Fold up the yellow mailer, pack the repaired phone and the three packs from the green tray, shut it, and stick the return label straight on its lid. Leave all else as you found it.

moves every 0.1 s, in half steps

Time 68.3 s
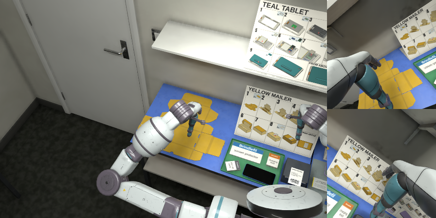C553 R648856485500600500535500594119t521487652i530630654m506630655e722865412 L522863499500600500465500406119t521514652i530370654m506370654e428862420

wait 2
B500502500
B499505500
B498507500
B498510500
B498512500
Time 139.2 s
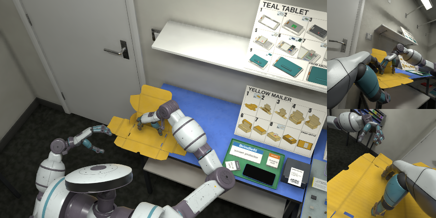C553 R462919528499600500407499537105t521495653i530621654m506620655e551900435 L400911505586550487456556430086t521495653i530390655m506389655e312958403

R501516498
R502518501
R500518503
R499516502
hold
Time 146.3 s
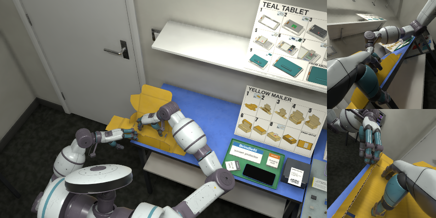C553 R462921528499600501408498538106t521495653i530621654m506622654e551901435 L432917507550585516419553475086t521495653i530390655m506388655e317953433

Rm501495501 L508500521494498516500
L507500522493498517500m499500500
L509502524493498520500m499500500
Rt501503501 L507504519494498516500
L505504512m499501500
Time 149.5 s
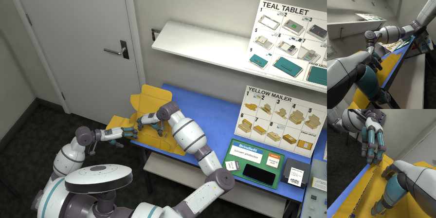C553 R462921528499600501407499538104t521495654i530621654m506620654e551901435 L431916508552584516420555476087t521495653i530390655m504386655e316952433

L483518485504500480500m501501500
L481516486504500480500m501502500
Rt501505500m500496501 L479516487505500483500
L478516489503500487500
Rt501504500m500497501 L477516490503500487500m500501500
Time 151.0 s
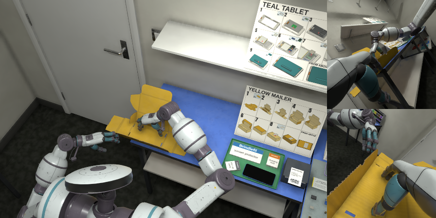C553 R462921528499600501407498538105t521495653i530621654m506620654e551901435 L404925508555582517422558476086t521495653i530390655m506389655e301949413

Rm499498501 L491504508
hold
hold
Rm500499501 L503502508
L507504514
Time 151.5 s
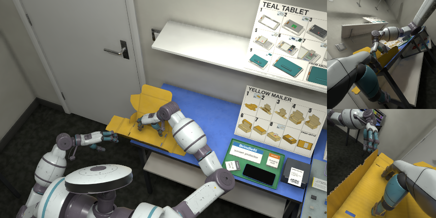C553 R462921528498600501407498538105t521495653i530621654m506620655e551901435 L403925510555582517422558476086t521495653i530390655m506389655e300948413

Rm500499501 L507506519
L507504519499500502500
Rt501504501 L506498524499504504500
L504492525498508509500
L503488530497510513500
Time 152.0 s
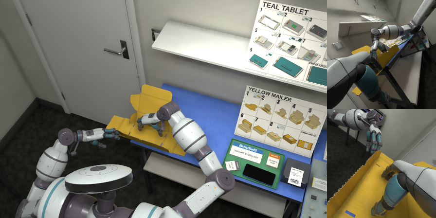C553 R462921528499600501407498538104t521496653i530621654m506620655e551901435 L404924515552584514419554478085t521495653i530390655m506390655e300946420

Rm500499501 L502488528497512513500m500500499
Rm500500501 L504488525497512513500
L507488525498510511500
L512486526498510511500m500498500
L512486526498510511500
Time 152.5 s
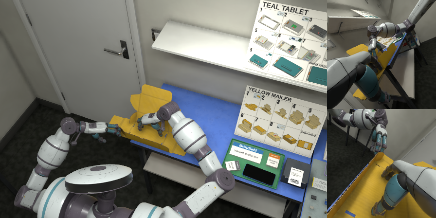C553 R462921528498600501407498538104t521496653i530621654m506620655e551901435 L405921521544590508412544486084t521495653i530390655m506391654e298938437

L512486526497510513500m500497500
Rt501503501 L514486526497510513500
L516488527498510511500m499497500
L516490527498510511500
Rm499501500 L517492523499510510500m499498501
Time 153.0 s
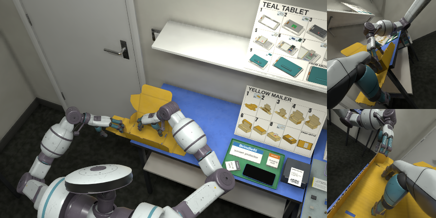C553 R462921528499600501407498538104t521496654i530621654m506620655e551901435 L408918526534594502406534493086t521495653i530390655m506389654e301931452

L518492521501512508500
L520494520499512507500
L518494521499510507500
Rt502502500 L520496517499510507500
Rm500501501 L522496511500510506500
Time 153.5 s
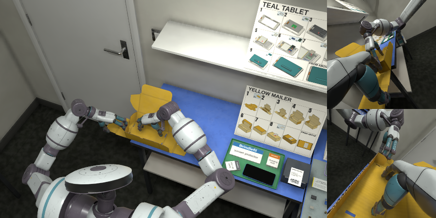C553 R462921528499600501407499538104t521496653i530621654m505620654e551901435 L413916530529596499404529503086t521495653i530390655m505388655e307927463

L523496510500512506500
L523496510502510507500i500499500m501501500
L523496504502506507500i500498500
L521498497499502507500
L519498493499500507500
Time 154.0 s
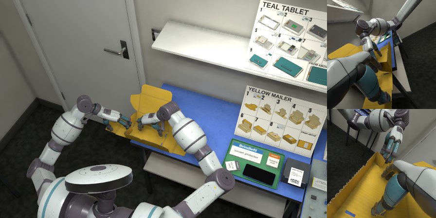C553 R462921528499600501407498538105t522496653i530621654m506620654e551901435 L418915531523597498403523508085t521495653i530390655m506389655e312924470

Rt501502500 L519500493500500506500
Rm500502500 L518500489502500504500i500498499
L515502486502500504500
Rt501502501m500502501 L513504485
L515504486500500503500
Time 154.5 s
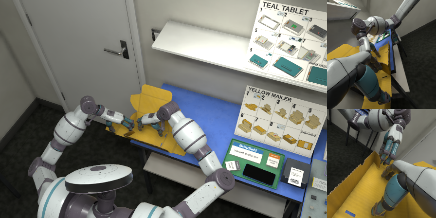C553 R462921528499600501407499538105t521496653i530621654m506621654e551901435 L422915527520598499402520508086t521495653i529389654m506389655e314924471

L513504488i501498500
L511504488499500502500
Rt501501500 L506506487499500502500
L505506486500500503500i500499501
L502506491
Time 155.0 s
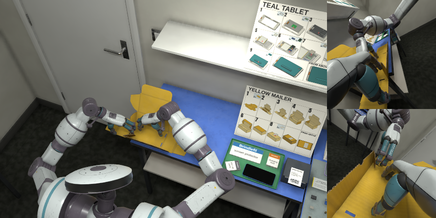C553 R462921528499600501407498538105t521496653i530621654m506620655e551901435 L424916524518598499402518508087t521495653i530388655m506389655e314924471

Li500500501
Li500501500
hold
Rt501501500m499503500 Li500502500
Li500501500
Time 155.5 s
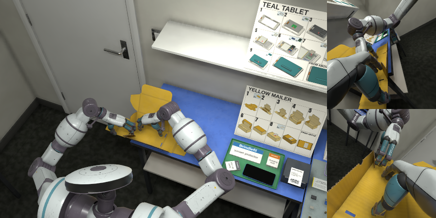C553 R462921528499600501407498538105t521496653i530621654m506621654e551901435 L424916524518598499402518508086t521495653i530389655m506389655e314924471

hold
L498498509498502499500
Rt501501501 L494496519i501501499
L489494528500504497500
Rt501502501 L488492529500504497500
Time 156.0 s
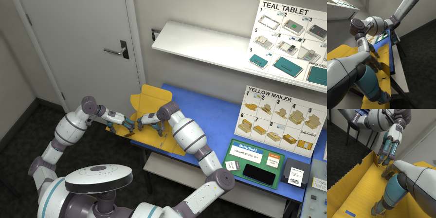C553 R462921528499600501407499538104t521496654i530621654m506621654e551901435 L422915527519598498402519510085t521495653i530390654m506389655e314924472

L489492528500504497500
Rt501501500 L489494528500502497500
L481494528500504497500i499499501
Rm500503501 L465494531498504496500
L454494531498504496500
